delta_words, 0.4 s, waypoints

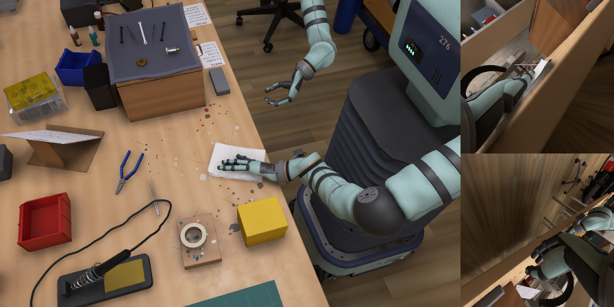R 110 824 783, -95 31 9, 4 37 -93, 15, tips 12 26 105, 18 54 105, 3 53 106. L 31 895 526, -49 87 7, 86 49 -12, 24, tips 47 -87 63, 23 -120 81, 4 -128 87. Camera 1602, -1 83 56, 100 1 0

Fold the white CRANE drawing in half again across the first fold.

R right 0t500499500i500500500m500499500 L right 1 down 8 tipaway 0t500499500i500500499m500497496
